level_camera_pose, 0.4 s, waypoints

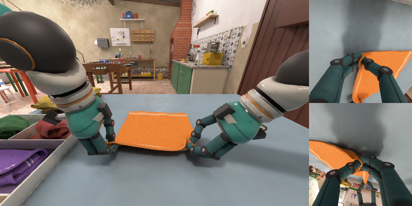R 104 217 221, -52 81 26, -7 26 -96, 0, tips 0 -8 144, 12 8 145, -12 8 146. L -116 217 220, 12 95 28, -1 -28 96, 0, tips 0 7 146, 12 -5 148, -12 -6 147. Base. Head 0 24. Camera 250, 0 41 91, 100 0 0
R526554305448581526493526404000t500500500i500500500m500500500 L471554305512595528499472596000t500500500i500500500m500500500 B500500500 E500500

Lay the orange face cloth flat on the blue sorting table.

R526555304448581526493526404000t500507497i500495498m500495498 L471555304512595527499473596000t500486494i500512495m500510496
